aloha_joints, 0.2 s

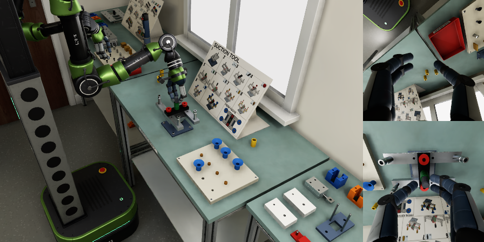R joints 10 -6 117 -37 -100 -110, 413 -340 167, 2 5 -100, 0 100 5, 24, tips 0 -21 146, 12 20 146, -12 20 147. L joints -36 -34 137 -46 -83 -97, 319 164 188, 26 -6 -96, 68 72 14, 42, tips 0 30 145, 12 -29 146, -12 -29 146. Torso joints 763. Base. Camera -211 -1302 970, 43 64 -63, 83 -56 -1
[-0.622, -0.598, 2.394, -0.797, -1.448, -1.688, 0.33, 0.000, 0.030, 0.145, 0.012, -0.029, 0.146, -0.012, -0.029, 0.146, 0.180, -0.104, 2.036, -0.642, -1.737, -1.916, 0.19, 0.000, -0.021, 0.146, 0.012, 0.020, 0.146, -0.012, 0.020, 0.147, 0.763, 0.000, 0.000, 0.000]

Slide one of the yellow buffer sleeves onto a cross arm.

[-0.622, -0.598, 2.394, -0.798, -1.448, -1.688, 0.33, 0.000, 0.030, 0.145, 0.012, -0.028, 0.146, -0.012, -0.028, 0.146, 0.168, -0.080, 2.092, -0.653, -1.803, -1.963, 0.27, 0.000, -0.027, 0.146, 0.012, 0.025, 0.146, -0.012, 0.025, 0.147, 0.763, 0.000, 0.000, 0.000]
